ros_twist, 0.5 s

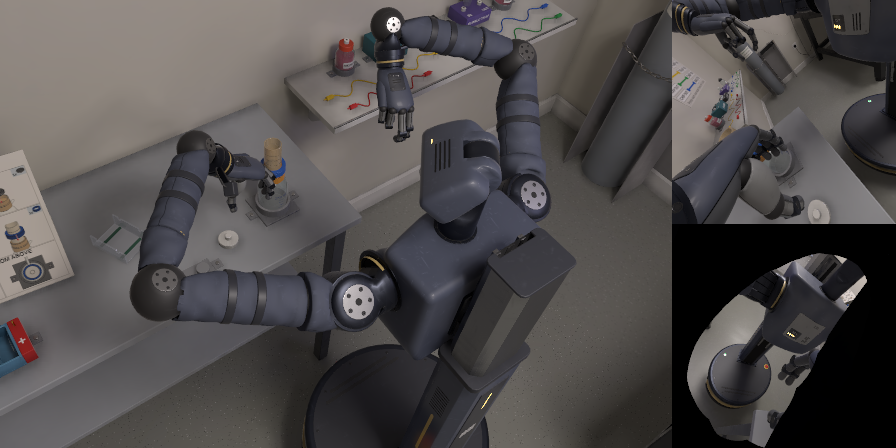R 370 -130 1063, 0 0 -100, -94 34 0, 44, tips 15 18 125, 23 76 125, 6 76 125, -10 40 66, -21 39 60. L 428 214 963, 0 0 -100, 3 100 0, 67, tips 15 -6 124, 21 -88 125, 4 -88 126, -12 -89 122, -28 -90 109. Base. Camera -382 665 2063, 47 -41 -78, -58 -81 8

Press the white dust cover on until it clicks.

right_twist: {linear: {x: 0.000, y: 0.000, z: 0.000}, angular: {x: 0.00, y: 0.00, z: 0.00}}
right_gripper: {position: 0.044}
right_thumb: {thumb_x: 0.000, thumb_y: 0.000, thumb_z: 0.000}
right_index: {index_x: 0.000, index_y: 0.000, index_z: 0.000}
right_middle: {middle_x: 0.000, middle_y: 0.000, middle_z: 0.000}
right_ring: {ring_x: 0.000, ring_y: 0.000, ring_z: 0.000}
right_little: {little_x: 0.000, little_y: 0.000, little_z: 0.000}
left_twist: {linear: {x: 0.057, y: 0.074, z: -0.148}, angular: {x: 0.00, y: 0.00, z: 0.06}}
left_gripper: {position: 0.067}
left_thumb: {thumb_x: 0.000, thumb_y: 0.000, thumb_z: 0.000}
left_index: {index_x: 0.000, index_y: 0.000, index_z: 0.000}
left_middle: {middle_x: 0.000, middle_y: 0.000, middle_z: 0.000}
left_ring: {ring_x: 0.000, ring_y: 0.000, ring_z: 0.000}
left_little: {little_x: 0.000, little_y: 0.000, little_z: 0.000}
cmd_vel: {linear: {x: 0.000, y: 0.000}, angular: {z: 0.000}}
